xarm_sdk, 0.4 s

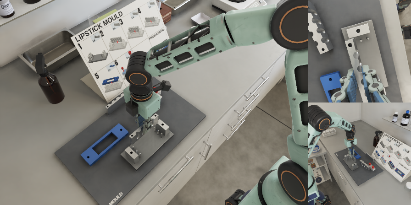R 472 139 1029, 0 0 -100, -100 -6 0, 12. Base. Camera 118 411 1785, 43 -39 -81, -67 -75 0
arm.set_servo_cartesian([472.4, 139.3, 1028.5, 179.9, -0.1, -86.4])
arm.set_gripper_position(75)
base.move(0.0, 0.0, 0.0)

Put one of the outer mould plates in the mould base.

arm.set_servo_cartesian([471.5, 140.8, 1017.5, 180.0, 0.4, -86.0])
arm.set_gripper_position(0)
